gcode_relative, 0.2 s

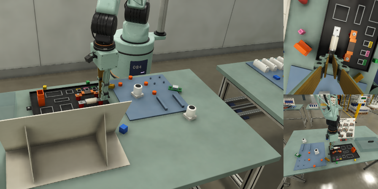R 613 -390 856, 0 0 -100, -99 -10 0, 13. Base. Camera 1671 -719 1617, -74 37 -56, 38 92 10

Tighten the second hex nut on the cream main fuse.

G91 G1 X-4.4 Y-0.7 Z0.1 A-0.3 B0.3 C17.4 S13.3
